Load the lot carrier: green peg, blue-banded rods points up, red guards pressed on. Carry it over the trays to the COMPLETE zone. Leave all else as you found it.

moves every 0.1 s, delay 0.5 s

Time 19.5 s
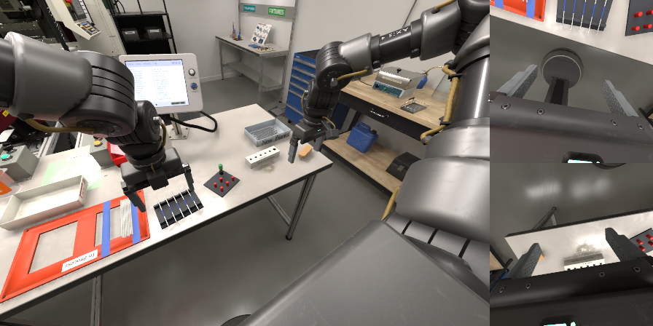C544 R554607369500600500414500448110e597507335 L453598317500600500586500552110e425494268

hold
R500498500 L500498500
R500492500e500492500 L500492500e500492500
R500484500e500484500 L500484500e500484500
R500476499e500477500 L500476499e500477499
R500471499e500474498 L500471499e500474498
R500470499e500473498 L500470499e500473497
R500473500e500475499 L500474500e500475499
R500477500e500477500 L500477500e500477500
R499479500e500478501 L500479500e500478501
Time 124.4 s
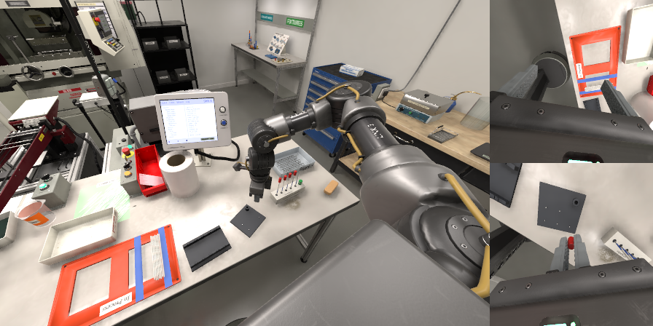C544 R516649356499600500521500598011e569556360 L368599256501600501498499600110e358515196

R555499540
R551500536500499500500
R544501532501499499500
R533505525501499499500
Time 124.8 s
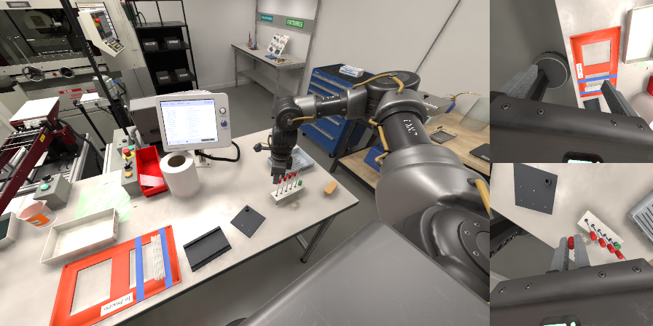C544 R535639370500600500519500598011e588548355 L368601256501600501498499600110e358515197

R524509519
R513514511
R505515506
R501511502
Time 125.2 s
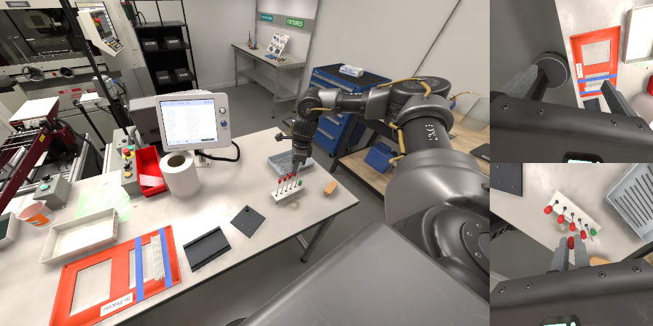C544 R555638384499600499518501598011e600549349 L368600256500600501498499600110e358515197

hold
hold
hold
hold
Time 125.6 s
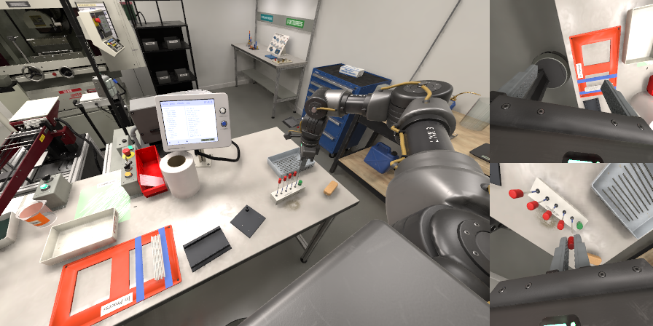C544 R564642390500600500517500598011e602551348 L368600256500600501498499600110e358515197

R499501500
R498503501
R498505501
R499506500
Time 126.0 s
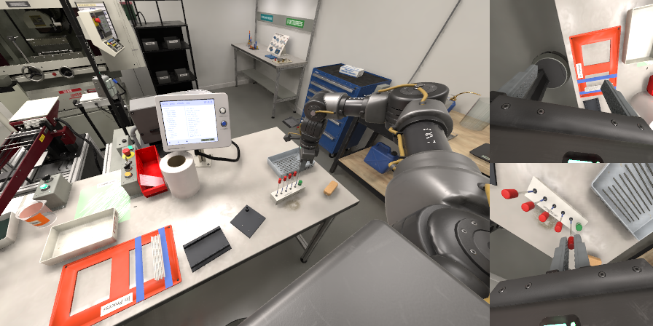C544 R564644391500600500517500598011e602552349 L368600256500600501498499600110e358515197

R500506499
R501506500
R500506500
R500506500
R500506500
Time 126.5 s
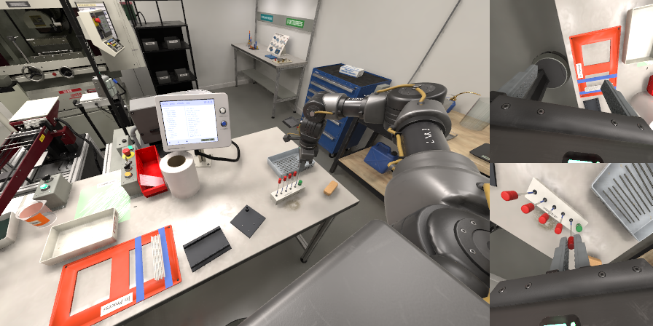C544 R563645391500600500517500598011e601553349 L368600256500600501498499600110e358515197

R500506500
R500506500
R500506500
R500504500
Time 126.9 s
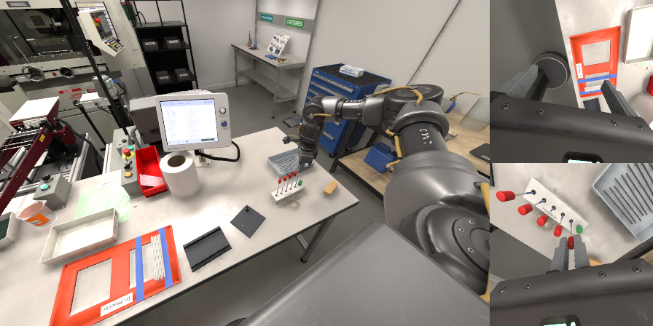C544 R564648391500600500517500598011e601554349 L368600256500600501498499600110e358515197

hold
R500502500
hold
hold
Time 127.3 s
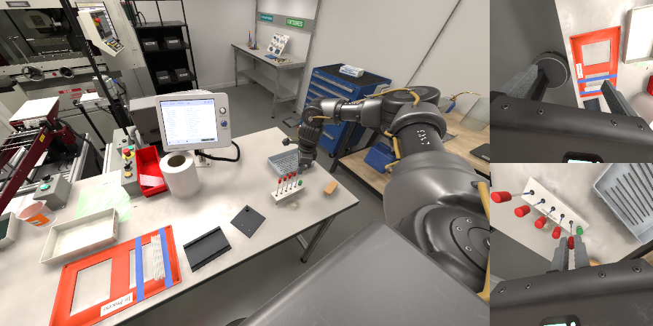C544 R564650391500600500517500598011e600555349 L368600256500600501498499600110e358515197

R500501500500500500515
R500500500500500500507
hold
hold
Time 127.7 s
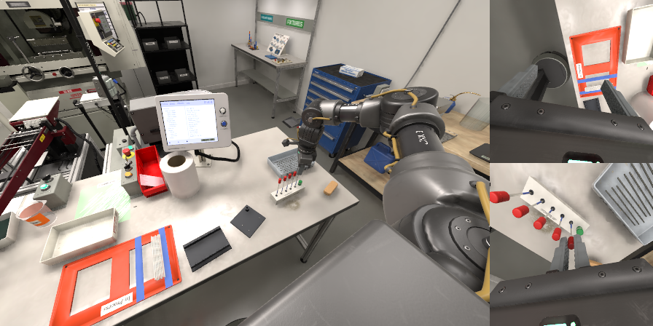C544 R564651391500600500517500598011e600555350 L368600256500600501498499600110e358515197

hold
R500497499
R500487499
R499476498
R491470492
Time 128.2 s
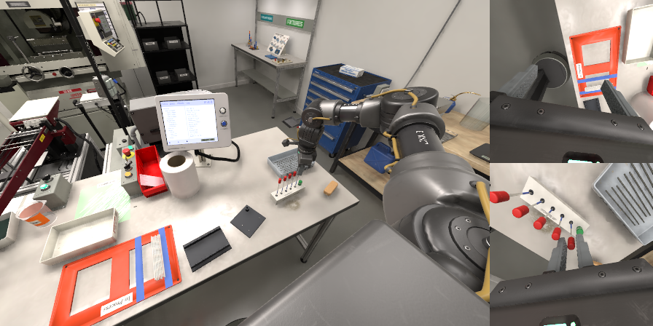C544 R564651391500600500517500598018e600555350 L368600256500600501498499600110e358515197

R482471484
R476477480e496484501
R475485480e492485503
R479492483
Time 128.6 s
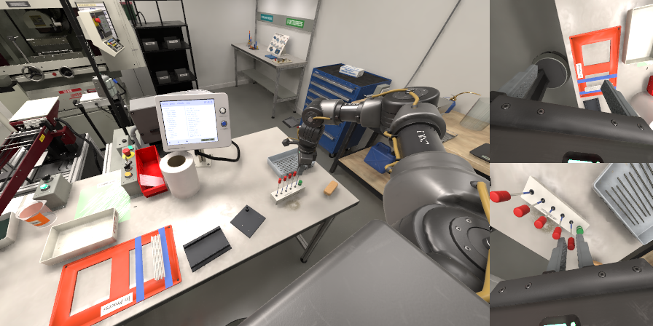C544 R564649391500600500517500598018e601555349 L368600256500600501498499600110e358515197

R486496488
R493498494
R498499498
hold
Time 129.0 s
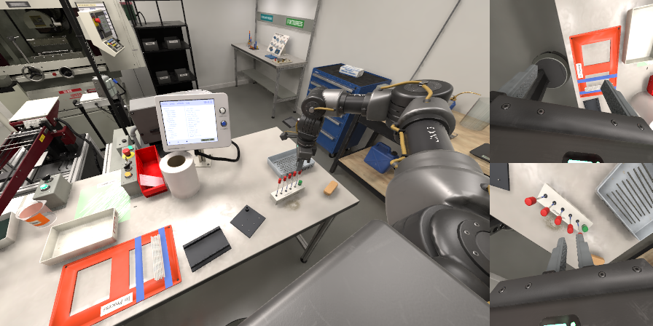C544 R559640387500600501517499598018e601550348 L368600256500600501498499600110e358515197

hold
hold
B505500498
B517500491
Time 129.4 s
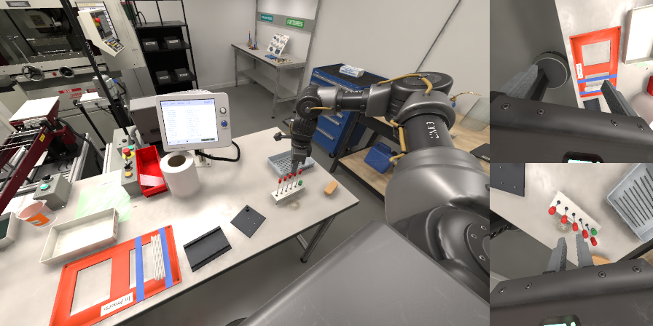C544 R553636381500600501517499598018e600547349 L368600256501600501498499600110e358515197

R500501501 B533499484
B544499479
B546499479
B540500482
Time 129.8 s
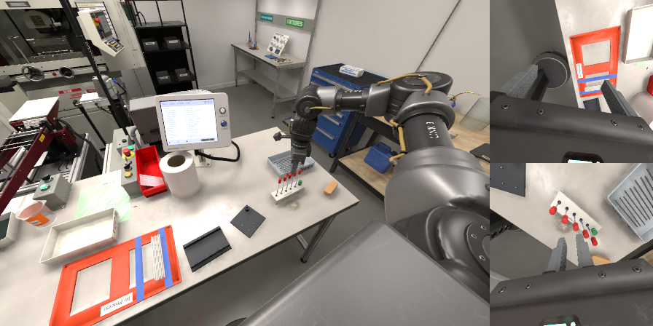C544 R552636381500600500517500598018e599547349 L368600256500600501498499600110e358515197

B525500489
hold
hold
hold
